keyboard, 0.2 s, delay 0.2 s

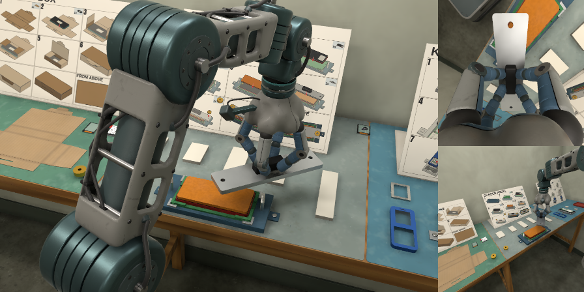R 110 533 663, 0 100 0, 39 0 92, 31, tips 0 -26 155, 24 0 154, 0 24 155, -25 0 155. Camera 647, 1 60 80, 100 -2 0

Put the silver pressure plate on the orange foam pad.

> a19 f1 s2 e7 x15
